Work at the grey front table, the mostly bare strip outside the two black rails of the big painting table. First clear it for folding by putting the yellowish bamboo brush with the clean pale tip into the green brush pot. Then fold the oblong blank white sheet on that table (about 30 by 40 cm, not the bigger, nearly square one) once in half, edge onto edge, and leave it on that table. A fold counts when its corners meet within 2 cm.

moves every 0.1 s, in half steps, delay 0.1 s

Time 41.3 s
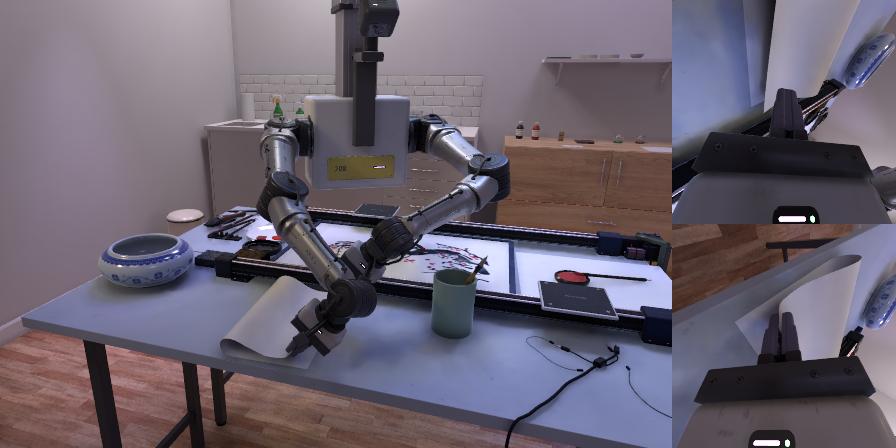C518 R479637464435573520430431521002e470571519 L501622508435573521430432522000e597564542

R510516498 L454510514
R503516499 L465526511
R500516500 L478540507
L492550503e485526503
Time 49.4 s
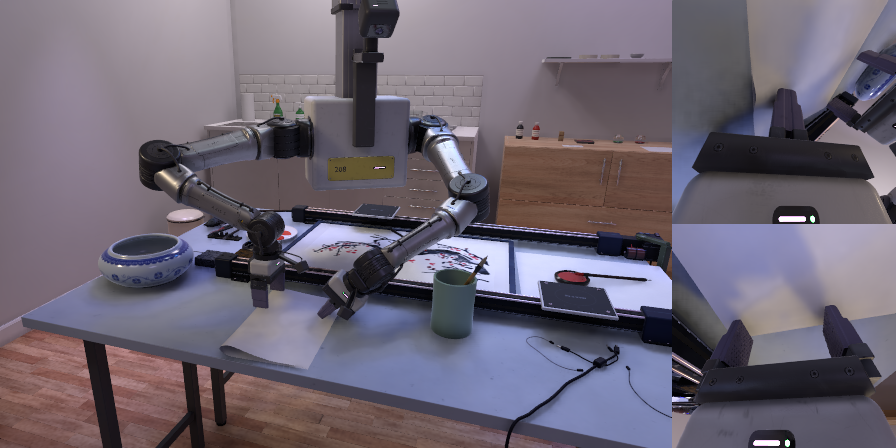C518 R459638522500600500470500405089e389557549 L492642510435573520430431522000e586577543

R499524502
R499518502
R499510502
R500500500
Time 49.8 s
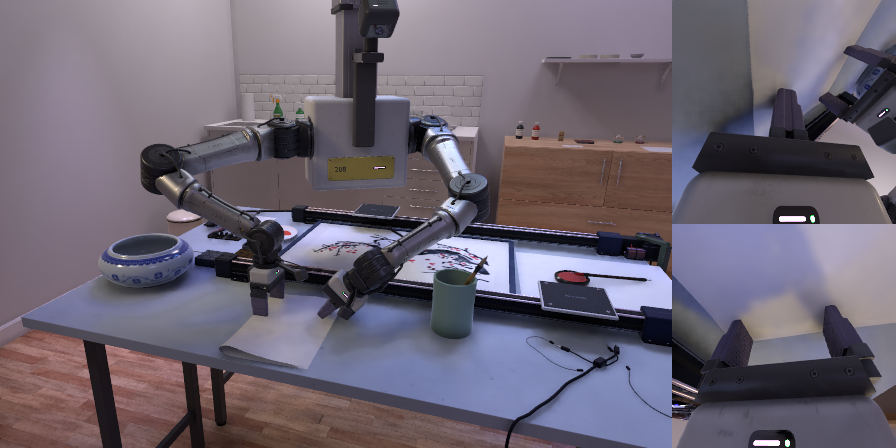C518 R459643522500600500470500404089e390560548 L492642510435573520430431522000e586577543

R500484500
R500462500
R497444492
R495436479
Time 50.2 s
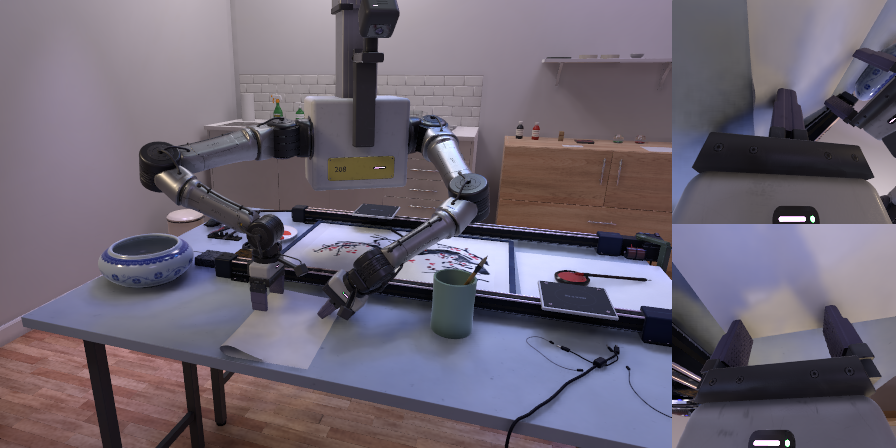C518 R458638522500600500470500404089e389559549 L492642510435573520430431522000e586577543

R486454450e499472497
R479476419
R477488402
R475492401
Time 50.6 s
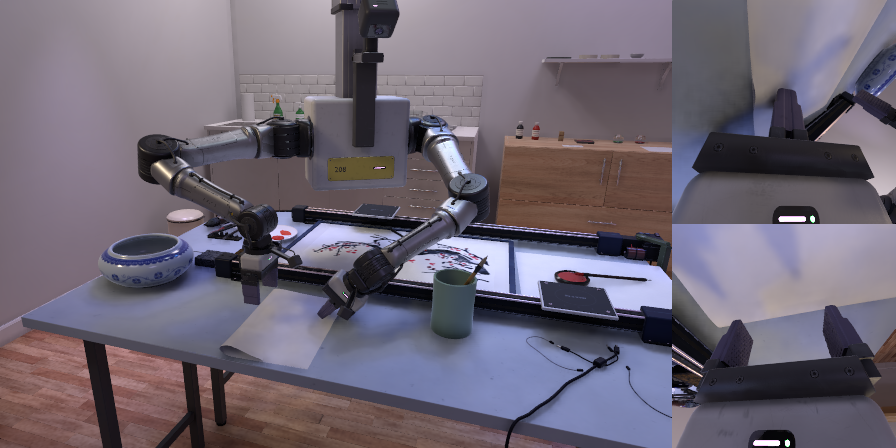C518 R455629509500600500470500404089e389554549 L492642510435573520430431522000e586577543

R475496406
R478502418
R483520446
R488540476
